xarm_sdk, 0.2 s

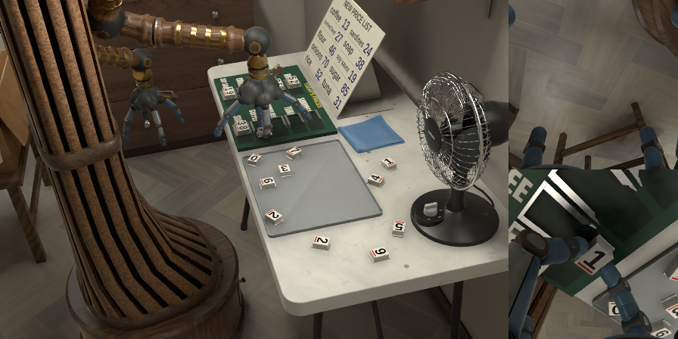R 404 -130 784, 0 0 -100, -24 -97 0, 24, tips 0 -22 178, 139 0 161, 0 22 179, -139 0 161. L 198 419 567, 0 0 -100, 0 -100 0, 195, tips 0 110 179, 110 0 179, 0 -110 179, -110 0 179. Base. Camera -242 -1572 1774, 31 75 -58, 90 -44 -8
right.set_servo_cartesian([404.4, -129.6, 783.7, -179.9, 0.1, -14.1])
right.set_gripper_position(103)
right.move_thumb(0.0, -21.6, 178.4)
right.move_index(139.1, 0.0, 161.3)
right.move_middle(0.4, 21.7, 178.7)
right.move_ring(-138.9, -0.1, 161.4)
left.set_servo_cartesian([198.0, 419.3, 566.8, -180.0, 0.1, 0.0])
left.set_gripper_position(850)
left.move_thumb(0.0, 109.8, 178.8)
left.move_index(109.8, 0.0, 178.8)
left.move_middle(0.0, -109.8, 178.8)
left.move_ring(-109.8, 0.0, 178.8)
base.move(0.0, 0.0, 0.0)

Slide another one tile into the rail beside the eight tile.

right.set_gripper_position(38)
right.move_thumb(0.0, -17.0, 176.1)
right.move_index(140.7, 0.0, 160.0)
right.move_middle(0.3, 13.9, 175.4)
right.move_ring(-139.8, -0.1, 160.5)
left.set_servo_cartesian([197.9, 419.1, 566.9, -179.9, 0.1, 0.0])
base.move(0.0, 0.1, 0.0)
